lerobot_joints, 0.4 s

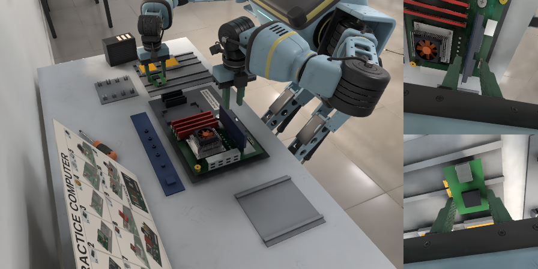R joints 112 43 -87 100 -97 88 -33, 529 -216 22, 0 0 -100, 100 0 0, 51. L joints 136 53 -92 123 103 -93 -20, 424 219 153, 0 -1 -100, -100 0 0, 31. Torso joints 349. Base. Camera 811 910 732, -29 -69 -66, -92 40 -2
{"right_j1.pos": 112.5, "right_j2.pos": 42.8, "right_j3.pos": -86.8, "right_j4.pos": 99.6, "right_j5.pos": -96.5, "right_j6.pos": 88.4, "right_j7.pos": -33.4, "right_grip.pos": 46, "left_j1.pos": 135.7, "left_j2.pos": 52.7, "left_j3.pos": -91.8, "left_j4.pos": 122.7, "left_j5.pos": 102.7, "left_j6.pos": -93.1, "left_j7.pos": -20.1, "left_grip.pos": 28, "t1.pos": 348.9, "forward.pos": 0.0, "left.pos": 0.0, "turn_left.pos": 0.0}

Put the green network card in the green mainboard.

{"right_j1.pos": 113.2, "right_j2.pos": 43.0, "right_j3.pos": -86.3, "right_j4.pos": 99.9, "right_j5.pos": -95.8, "right_j6.pos": 89.3, "right_j7.pos": -33.3, "right_grip.pos": 40, "left_j1.pos": 135.7, "left_j2.pos": 52.7, "left_j3.pos": -91.8, "left_j4.pos": 122.7, "left_j5.pos": 102.7, "left_j6.pos": -93.1, "left_j7.pos": -20.1, "left_grip.pos": 28, "t1.pos": 348.9, "forward.pos": 0.0, "left.pos": 0.0, "turn_left.pos": 0.0}
